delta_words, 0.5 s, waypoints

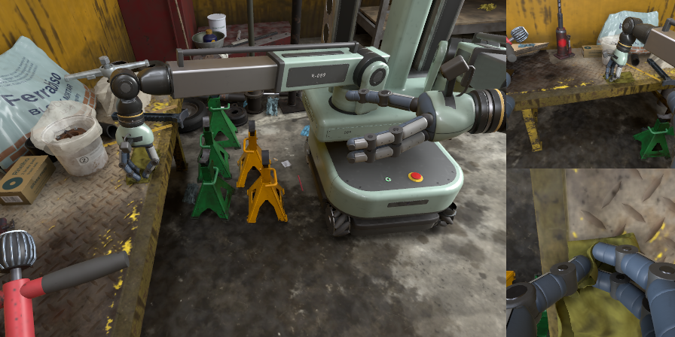R -326 555 594, -7 98 -20, -99 -9 -9, 0, tips 0 -8 145, 12 10 147, -12 4 144. L 147 265 388, -96 18 20, 20 0 98, 126, tips 0 75 145, 12 -74 147, -12 -74 147. Camera 1024, -3 68 73, 100 4 0

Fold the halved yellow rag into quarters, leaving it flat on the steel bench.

R down 2 tipaway 2 tipright 1 open 1t500501500i500504499m500499500 L left 1
